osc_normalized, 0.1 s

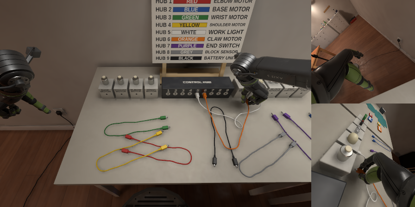R 510 -410 41, -3 -1 -100, -12 -99 1, 5, tips 14 35 124, 24 56 126, 5 55 125, -10 42 56, -22 42 51. L 382 426 148, 3 0 -100, -1 -100 0, 96, tips 15 12 123, 23 -106 124, 6 -106 125, -10 -40 66, -21 -39 60. Base. Head 0 52. Camera 98 0 551, 62 0 -79, 0 -100 0

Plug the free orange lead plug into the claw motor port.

[0.025, 0.000, 0.000, 0.014, 0.003, 0.000, 1.00, 0.000, 0.000, 0.000, 0.000, 0.000, 0.000, 0.000, 0.000, 0.000, 0.000, 0.000, 0.000, 0.000, 0.000, 0.000, 0.000, 0.000, 0.000, 0.000, 0.000, 0.000, -1.00, 0.000, 0.000, 0.000, 0.000, 0.000, 0.000, 0.000, 0.000, 0.000, 0.000, 0.000, 0.000, 0.000, 0.000, 0.000, 0.000, 0.000, 0.000, 0.000, 0.000]
